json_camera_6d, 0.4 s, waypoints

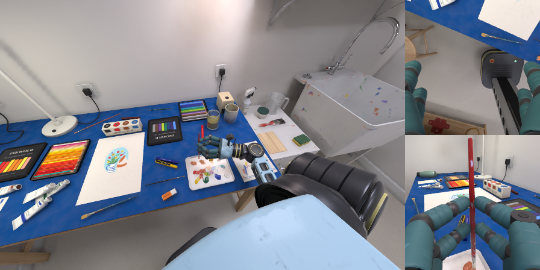R -8 45 577, -98 -13 12, 18 -74 65, 3, tips 19 -10 131, 19 9 131, -19 10 131, -19 -10 131. L -503 78 209, 0 66 75, 83 -42 37, 112, tips 19 66 131, 19 -66 131, -19 -66 131, -19 66 131. Base. Head -34 49. Camera 614, 0 -66 -75
{"right": {"position": [-0.008, 0.045, 0.577], "rotation": [0.000, -0.656, -0.755, 0.177, -0.743, 0.645], "gripper": 0.003, "thumb": [0.019, -0.010, 0.131], "index": [0.019, 0.009, 0.131], "middle": [-0.019, 0.010, 0.131], "ring": [-0.019, -0.010, 0.131]}, "left": {"position": [-0.503, 0.078, 0.209], "rotation": [-0.564, -0.621, 0.545, 0.826, -0.424, 0.371], "gripper": 0.112, "thumb": [0.019, 0.066, 0.131], "index": [0.019, -0.066, 0.131], "middle": [-0.019, -0.066, 0.131], "ring": [-0.019, 0.066, 0.131]}, "base": [0.000, 0.000, 0.000], "head": [-0.599, 0.852]}

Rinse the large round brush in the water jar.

{"right": {"position": [-0.070, 0.044, 0.566], "rotation": [-0.001, -0.656, -0.754, 0.129, -0.748, 0.651], "gripper": 0.000, "thumb": [0.019, -0.008, 0.130], "index": [0.019, 0.005, 0.129], "middle": [-0.019, 0.006, 0.130], "ring": [-0.019, -0.006, 0.129]}, "left": {"position": [-0.504, 0.078, 0.209], "rotation": [-0.564, -0.622, 0.544, 0.826, -0.424, 0.371], "gripper": 0.112, "thumb": [0.019, 0.066, 0.131], "index": [0.019, -0.066, 0.131], "middle": [-0.019, -0.066, 0.131], "ring": [-0.019, 0.066, 0.131]}, "base": [0.000, 0.000, 0.000], "head": [-0.598, 0.852]}
